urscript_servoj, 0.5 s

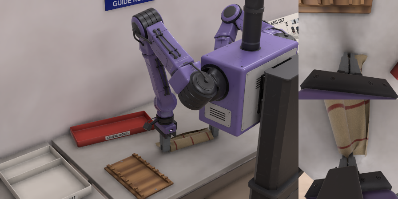R joints 104 19 42 136 -98 -59 63, 247 -89 815, 0 0 -100, 95 -31 0, 8. L joints 127 -3 20 130 -95 -16 11, 318 135 817, 1 0 -100, 95 -30 1, 8. Torso joints 782. Base. Camera -719 1210 1815, 64 -61 -46, -70 -71 -2
servoj([1.8162, 0.3320, 0.7341, 2.3667, -1.7084, -1.0372, 1.1012]) # right
rq_move(234) # right
servoj([2.2243, -0.0591, 0.3510, 2.2720, -1.6638, -0.2831, 0.1971]) # left
rq_move(233) # left
set_torso([0.782])
set_base([0.000, 0.000, 0.0000])

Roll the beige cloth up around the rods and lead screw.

servoj([1.8290, 0.3258, 0.7501, 2.3701, -1.6834, -1.0396, 1.0981]) # right
servoj([2.2441, -0.0683, 0.3625, 2.2815, -1.6240, -0.2778, 0.1718]) # left
set_base([0.000, 0.000, 0.0001])
